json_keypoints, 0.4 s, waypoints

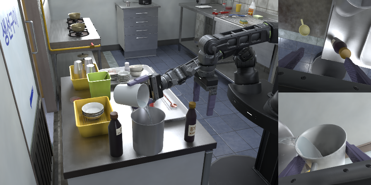R 823 92 251, 94 35 -7, 12 -12 98, 97. L 549 200 217, 0 0 -100, 0 -100 0, 110. Camera 1056 1050 777, -23 -86 -46, -96 27 -1
{"right": {"points": [710.4, 50.4, 260.0, 815.4, 99.0, 193.7, 829.8, 84.7, 308.6]}, "left": {"points": [549.6, 199.8, 337.2, 549.4, 134.7, 217.2, 549.4, 264.7, 217.1]}}

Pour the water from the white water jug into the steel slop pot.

{"right": {"points": [708.0, 53.5, 260.0, 816.2, 99.0, 200.6, 824.8, 90.5, 307.8]}, "left": {"points": [549.4, 199.6, 337.2, 549.4, 134.6, 217.1, 549.4, 264.6, 217.2]}}
